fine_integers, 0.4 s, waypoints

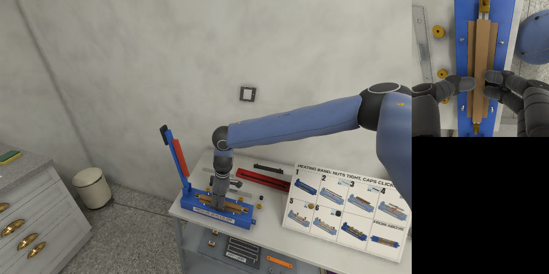R 668 29 73, 0 0 -100, -98 18 0, 13, tips 0 -19 158, 15 16 160, -15 16 160. Camera 146 11 766, 83 14 -54, 16 -99 0
66793,2912,7331,20103,-24117,15,1270,0,-1942,15843,1517,1579,15983,-1517,1577,15980

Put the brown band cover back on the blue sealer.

66775,2896,7218,20111,-24123,31,1927,0,-2367,15855,1517,1974,15968,-1517,1972,15967
